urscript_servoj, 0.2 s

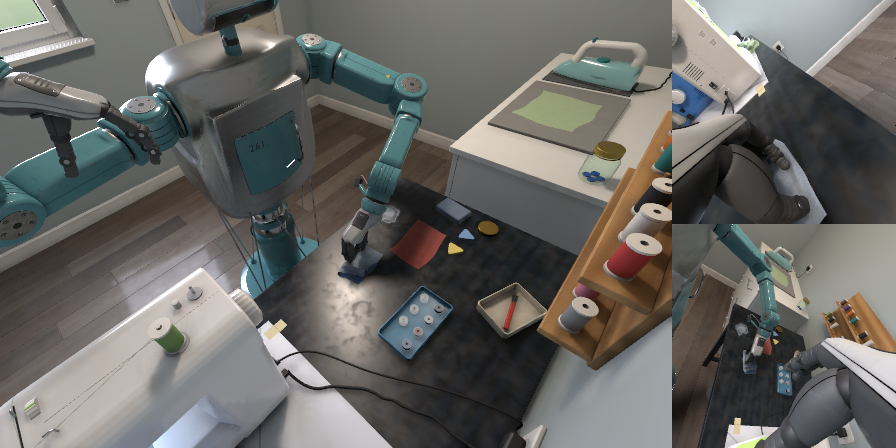R joints 86 75 -11 109 127 -115 -6, 310 -360 452, 0 0 -100, 50 87 0, 96, tips 15 -12 123, 21 106 124, 4 106 125. L joints 83 25 -100 93 87 -39 -24, 458 -5 19, 0 0 -100, -5 100 0, 21, tips 15 -22 124, 15 -72 125, 7 -43 75. Torso joints 241. Camera 841 -398 693, -53 46 -71, 72 69 -9
servoj([1.5027, 1.3117, -0.1837, 1.8987, 2.2137, -2.0106, -0.1028]) # right
rq_move(0) # right
set_thumb([0.015, -0.012, 0.123]) # right
set_index([0.021, 0.106, 0.124]) # right
set_middle([0.004, 0.106, 0.125]) # right
servoj([1.4480, 0.4379, -1.7371, 1.6174, 1.5217, -0.6840, -0.4200]) # left
rq_move(198) # left
set_thumb([0.015, -0.022, 0.124]) # left
set_index([0.015, -0.072, 0.125]) # left
set_middle([0.007, -0.043, 0.075]) # left
set_torso([0.241])

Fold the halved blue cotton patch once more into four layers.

servoj([1.4699, 0.4340, -1.7233, 1.6315, 1.5287, -0.7071, -0.3948]) # left
rq_move(199) # left
